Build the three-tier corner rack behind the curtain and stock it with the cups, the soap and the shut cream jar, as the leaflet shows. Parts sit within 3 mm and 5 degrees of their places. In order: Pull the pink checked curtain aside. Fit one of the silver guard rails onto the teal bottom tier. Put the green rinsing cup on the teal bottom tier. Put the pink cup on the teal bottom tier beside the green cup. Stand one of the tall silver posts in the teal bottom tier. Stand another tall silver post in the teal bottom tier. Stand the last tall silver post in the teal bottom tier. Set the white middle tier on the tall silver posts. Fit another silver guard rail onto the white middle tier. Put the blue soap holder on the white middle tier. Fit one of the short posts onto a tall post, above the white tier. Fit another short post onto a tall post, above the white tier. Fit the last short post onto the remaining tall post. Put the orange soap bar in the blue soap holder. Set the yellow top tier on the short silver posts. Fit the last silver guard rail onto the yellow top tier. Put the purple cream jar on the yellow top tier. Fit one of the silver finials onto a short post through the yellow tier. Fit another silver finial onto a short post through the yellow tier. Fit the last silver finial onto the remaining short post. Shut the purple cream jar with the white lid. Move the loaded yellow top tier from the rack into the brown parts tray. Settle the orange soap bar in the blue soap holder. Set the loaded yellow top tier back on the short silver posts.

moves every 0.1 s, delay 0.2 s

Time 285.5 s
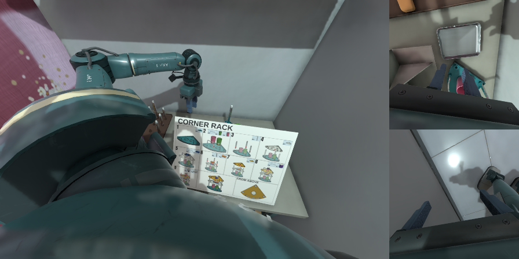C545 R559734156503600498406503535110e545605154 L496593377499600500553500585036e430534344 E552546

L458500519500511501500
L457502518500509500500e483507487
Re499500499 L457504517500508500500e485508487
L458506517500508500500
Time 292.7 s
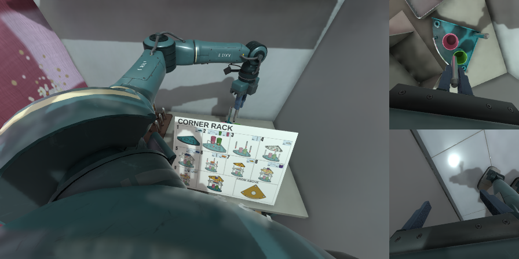C545 R559734156503600498406503535110e546605154 L552585369499600500580500561015e479527354 E552546

L540506491
L531515494
L522523497
L511534499
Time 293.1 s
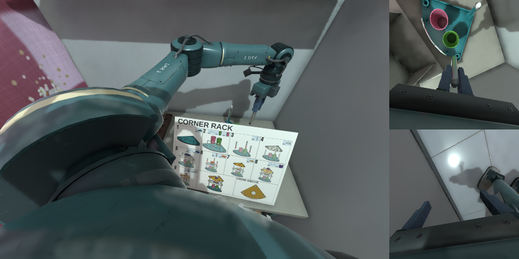C545 R559734156503600498406503535110e546605154 L570586364499600500580500560015e497528349 E552546

L505540499
L502536500
L501527500
L500514500
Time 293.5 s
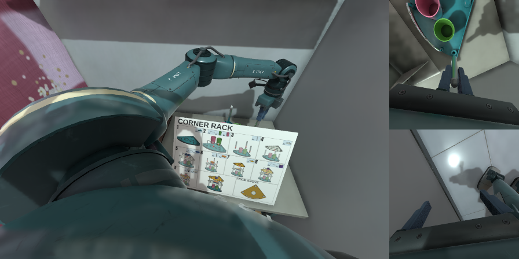C545 R559734156503600498406503535110e546605154 L577600363500600500580500560015e504535346 E552546

L500505500
hold
hold
L500506499
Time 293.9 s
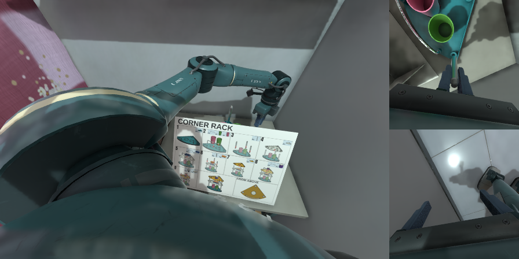C545 R559734156503600498406503535110e546605154 L577607363500600501580500560015e505539346 E552546

L500512498
L499516498
L499515498
L500509499
hold
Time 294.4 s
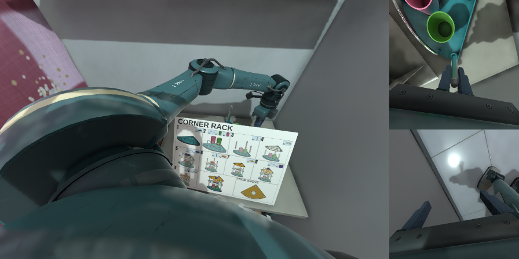C545 R559734156503600498406503535110e546605154 L577611363500600500580500560015e506541345 E552546

L500500500
hold
hold
hold
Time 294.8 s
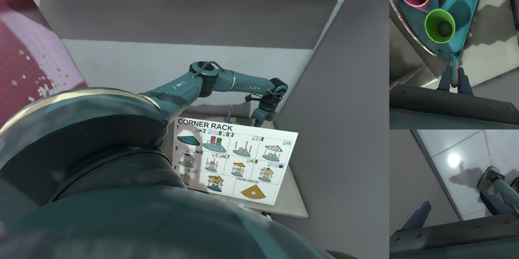C545 R559734156503600498406503535110e546605154 L577613363500600501580500560015e506542345 E552546

hold
L501500500
L502501500
L501502499
L500502499
L499503500
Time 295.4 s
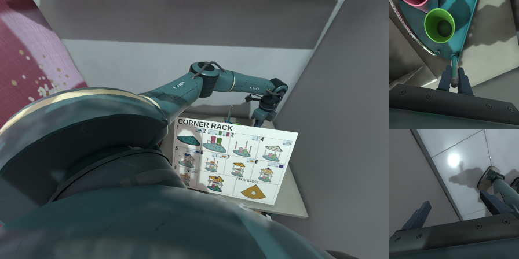C545 R559734156503600498406503535110e546605154 L577614362500600500580500560015e506542345 E552546

L499503501
L500504501
L500503500
L500502499
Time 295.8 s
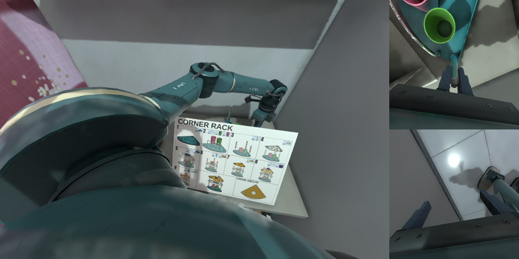C545 R559734156503600498406503535110e546605154 L577615363500600501580500560015e506543345 E552546

L500502500
L500503500
L500503500
L500504500
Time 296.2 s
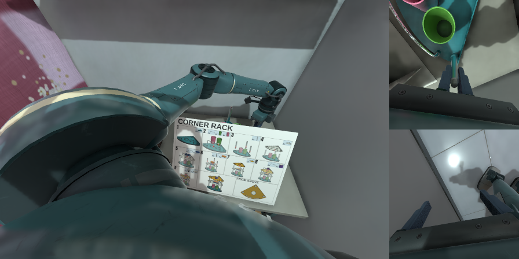C545 R559734156503600498406503535110e546605154 L577616363500600501580500560015e507543345 E552546

L500505500
L500506500
L500507500
L501508500
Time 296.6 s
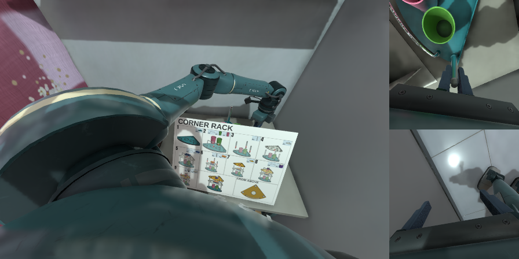C545 R559734156503600498406503535110e546605154 L577616363500600501580500560015e507544345 E552546

L501510500
hold
L500512500
hold
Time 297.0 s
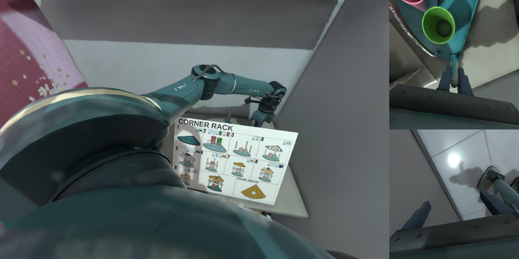C545 R559734156503600498406504535110e546605155 L578616363500600501580500560015e508544345 E552546

L500514500
L501515499
L501502501
L501502500
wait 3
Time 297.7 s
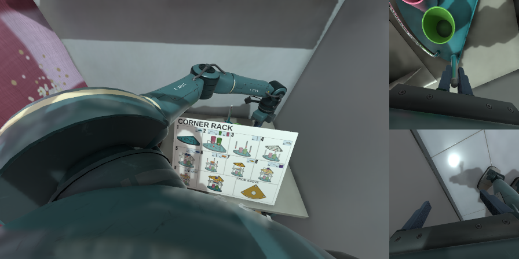C545 R559734156503600498406503535110e546605154 L577616363500600501580500560015e507543345 E552546

hold
L500500500
hold
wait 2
L500500500500500500521
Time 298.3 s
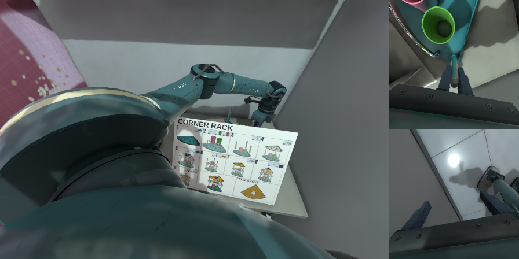C545 R559734156503600498406503535110e546605154 L577616363500600501580500560015e507543345 E552546

hold
hold
hold
hold
hold
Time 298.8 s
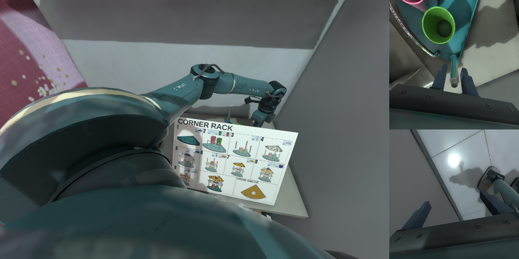C545 R559734156503600498406503535110e546605154 L577616363500600501580500560034e507543345 E552546

L500492500
L499482501
L499468501
L499461500
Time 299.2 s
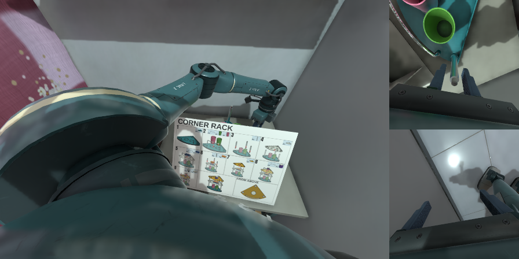C545 R559734156503600498406503535110e546605154 L577614363500600501580500560036e506543345 E552546

L496459501
L491464502
L482472504500502501500
L473482506500504501500
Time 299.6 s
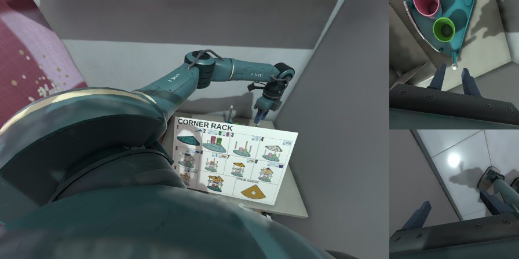C545 R559734156503600498406503535110e545605154 L576598363500600501580500560036e504536347 E552546

L464491508499505500500
L459496510499506500500
L456499512500506500500
L457499512500505500500
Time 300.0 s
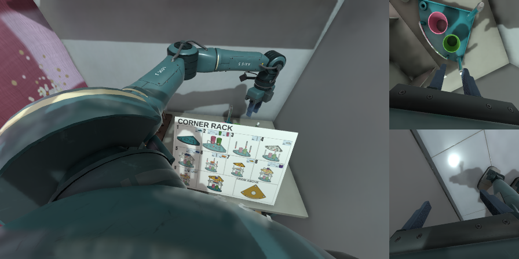C545 R559734156503600498406503535110e546605154 L563591366500600500583500556036e492531351 E552546

L458498511500505500500
L458497510500506501500
L458496510499506501500
L458495510499505501500
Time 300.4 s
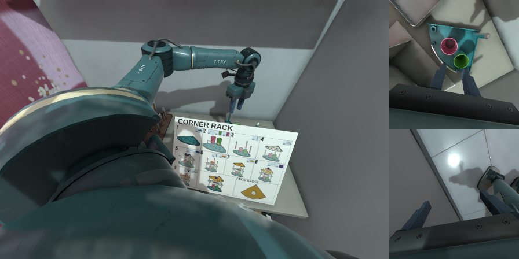C545 R559734156503600498406503535110e546605154 L545590371500600501587499549036e474531355 E552546

L457495510500505500500
L456496509500505500500
L455497509500505500500
L456498510500505501500
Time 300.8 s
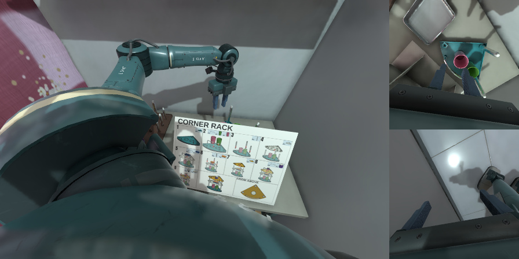C545 R559734156503600498406503535110e546605154 L527589375500600501591500541036e457531354 E552546

L456498511500506501500
L456497511500506500500
L456498512500505500500
L458500513500506500500
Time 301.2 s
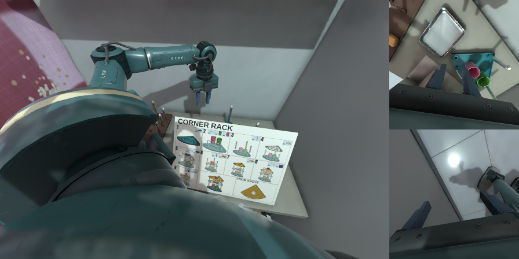C545 R559734156503600498406503535110e545605154 L508587380500600501594500534036e442533350 E552546

L460501516499506501500
L460502518500506501500
L461504520500507500500
L461505521500507500500
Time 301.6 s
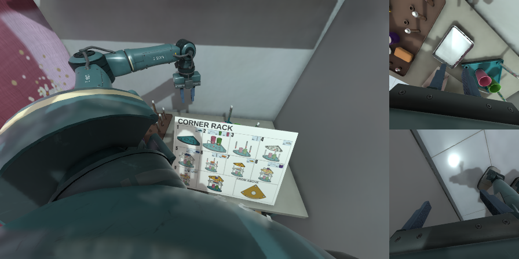C545 R559734156503600498406503535110e546605154 L490587386500600500597500526036e430534344 E552546

L462504521500507500500
L462503520500507501500
L461503521500507501500
L460504523500507500500
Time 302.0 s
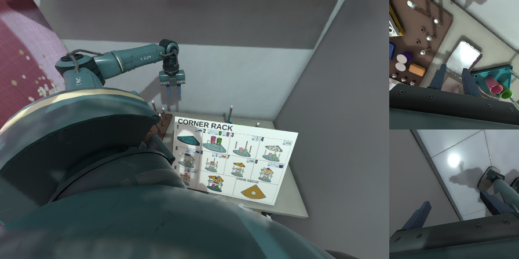C545 R559734156503600498406503535110e546605154 L474589395500600500599500515036e424535340 E552546

L460504523501506500500
L460503522501506500500
L460503521500507500500
L462504521500507500500
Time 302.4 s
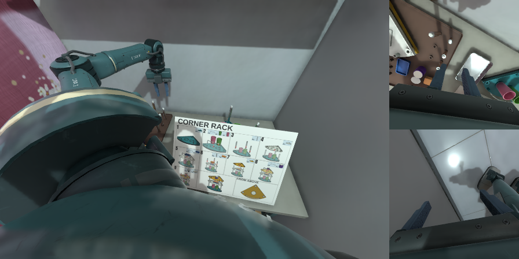C545 R559734156503600498406503535110e546605154 L457590404500600500600500506036e421535339 E552546

L468510518500506501500
L475516515501505501500
L486520509
L494520505
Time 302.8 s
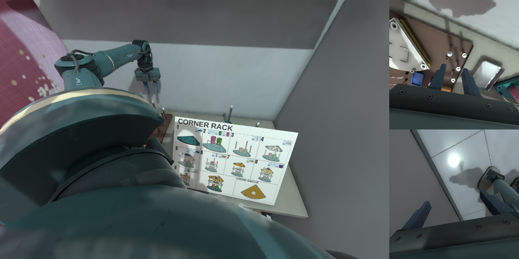C545 R559734156503600498406503535110e546605154 L442594412500600500600500496036e423535340 E552546

L499513502
hold
hold
hold
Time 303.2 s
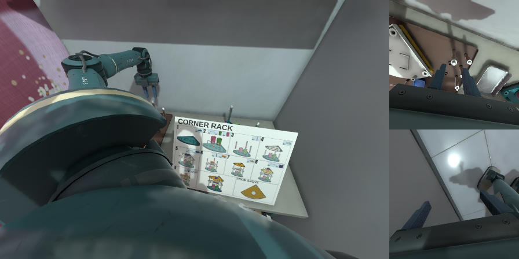C545 R559734156503600498406503535110e546605154 L439600414500600501600500495036e425536341 E552546

L501500500
hold
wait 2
L500506500500497500500
L501512500500493500500
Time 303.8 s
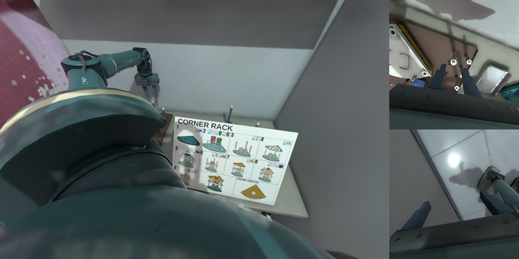C545 R559734156503600498406503535110e546605154 L439600414500600501600500495036e425536341 E552546

L501519500500491500500
L501524501500490500500
L500529500
L500530500500498500500
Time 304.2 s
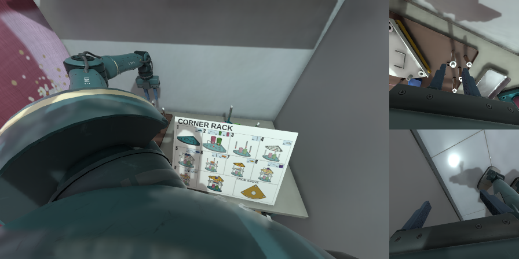C545 R559734156503600498406503535110e546605154 L440605414500600501600500503036e426536342 E552546

L499525500
L500519500
L500510500
hold
